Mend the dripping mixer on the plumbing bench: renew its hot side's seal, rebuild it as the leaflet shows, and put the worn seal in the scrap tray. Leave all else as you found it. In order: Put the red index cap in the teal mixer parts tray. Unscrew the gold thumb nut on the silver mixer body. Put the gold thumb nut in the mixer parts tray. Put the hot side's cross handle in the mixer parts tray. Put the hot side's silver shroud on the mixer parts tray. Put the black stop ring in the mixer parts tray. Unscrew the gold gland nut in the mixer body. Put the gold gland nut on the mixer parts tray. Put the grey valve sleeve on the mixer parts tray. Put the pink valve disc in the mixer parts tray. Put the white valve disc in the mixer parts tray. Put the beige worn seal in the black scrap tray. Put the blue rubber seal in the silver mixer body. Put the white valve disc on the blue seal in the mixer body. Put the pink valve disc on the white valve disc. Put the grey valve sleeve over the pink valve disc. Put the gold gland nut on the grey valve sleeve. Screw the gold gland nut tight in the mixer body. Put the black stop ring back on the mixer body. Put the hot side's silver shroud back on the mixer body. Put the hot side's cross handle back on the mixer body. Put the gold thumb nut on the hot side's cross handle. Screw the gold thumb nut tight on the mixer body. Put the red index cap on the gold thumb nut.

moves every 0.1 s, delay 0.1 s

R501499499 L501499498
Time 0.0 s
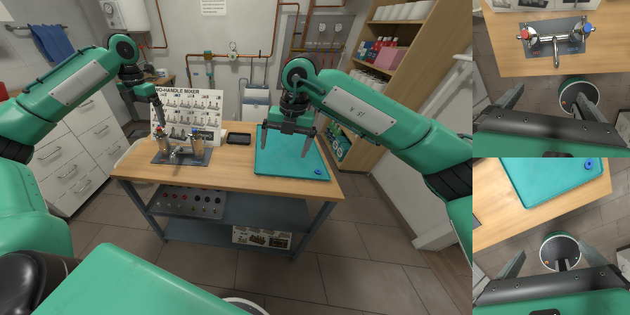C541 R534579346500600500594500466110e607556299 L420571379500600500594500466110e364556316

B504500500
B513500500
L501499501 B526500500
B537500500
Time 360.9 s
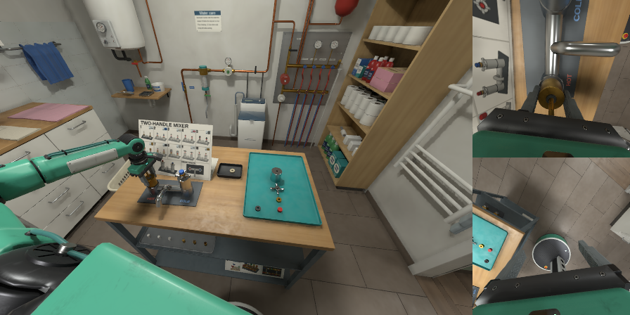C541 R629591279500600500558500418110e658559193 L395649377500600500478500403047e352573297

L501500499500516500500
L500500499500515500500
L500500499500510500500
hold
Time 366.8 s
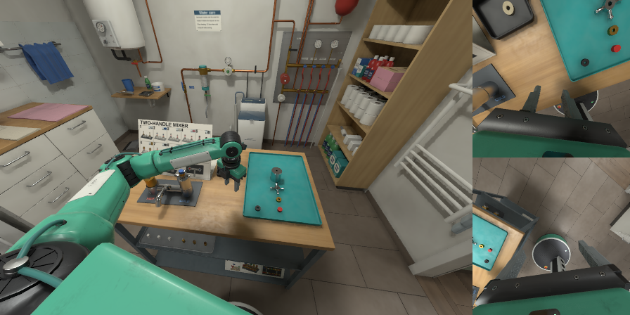C541 R629591279500600500558500418110e657559193 L496635356499600500578501437044e404597341

L550517489500482499500
L546519490500482499500
L539522492501482499500
L527528494501482499500e526516496
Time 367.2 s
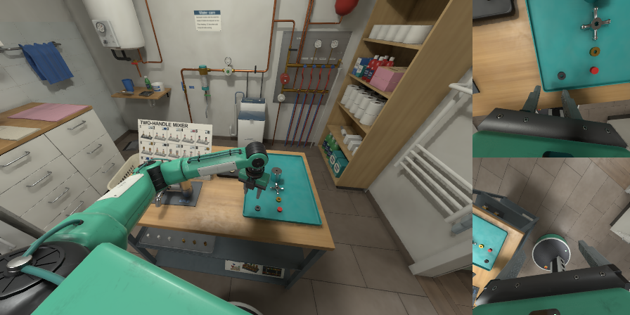C541 R629591279500600500558500418110e657559193 L517643352500600500592500461044e424605343

L516531496500482500500
L506528498500482500500
L501524499501484499500
L498516500501490499500
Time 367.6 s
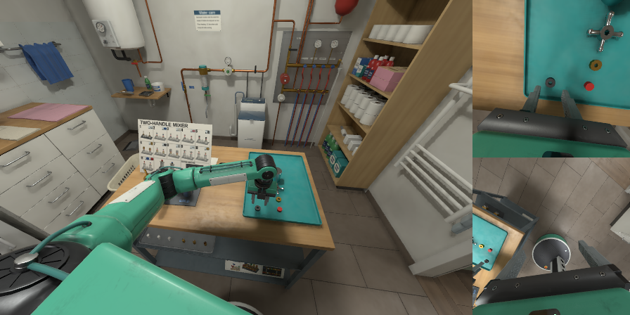C541 R629591279500600500558500418110e657559193 L523656351499600500599501486044e432612341

L498510499
L499505500
L499504500500500500500
L499504500
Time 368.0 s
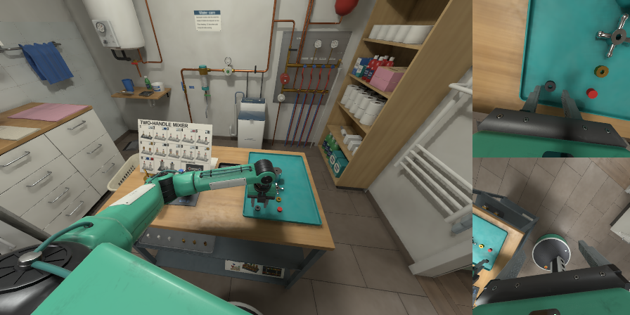C541 R629591279500600500558500418110e657559193 L523660351500600500600500492044e432615339

L498504499
L498503499
L499502500
L499501500
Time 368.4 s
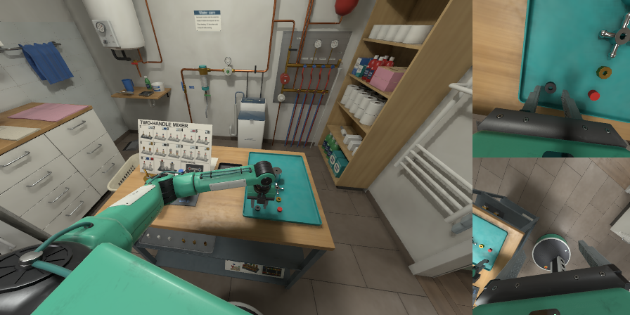C541 R629591279500600500558500418110e657559193 L523662351499600500600501492044e432616338

hold
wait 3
L498499500
hold
hold
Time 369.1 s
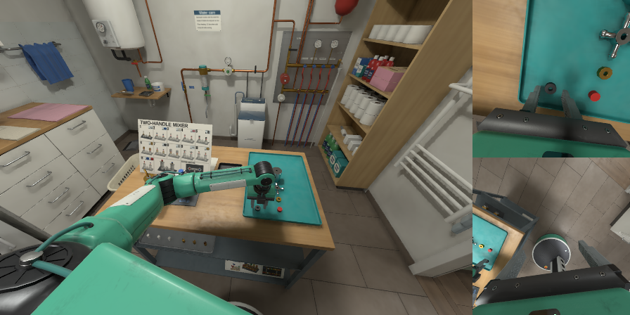C541 R629591279500600500558500418110e657559193 L523663351500600500600501492044e431616338

hold
L498503500
L498506500
L498507499
L498506499
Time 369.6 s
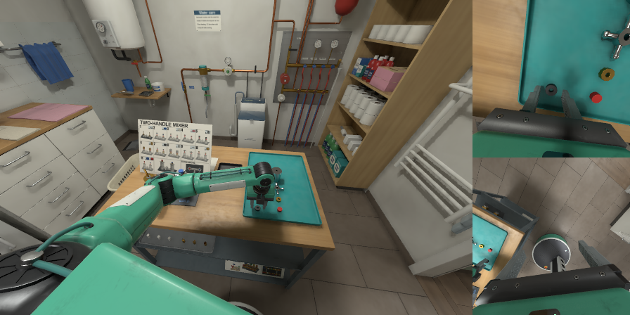C541 R629591279500600500558500418110e657559193 L523664351500600500600500492044e431616338

L498505499
L499503499
L499502499
hold
